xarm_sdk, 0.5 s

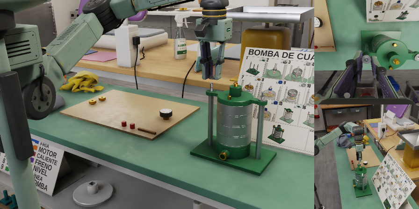R 614 -313 239, 0 0 -100, -2 -100 0, 19. Base. Camera -210 -719 495, 75 55 -36, 58 -81 -4
arm.set_servo_cartesian([614.0, -313.1, 239.0, -179.8, 0.1, -1.1])
arm.set_gripper_position(136)
base.move(0.0, 0.0, 0.0)

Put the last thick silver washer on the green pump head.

arm.set_servo_cartesian([606.2, -314.3, 226.9, -179.8, 0.1, -1.1])
arm.set_gripper_position(68)
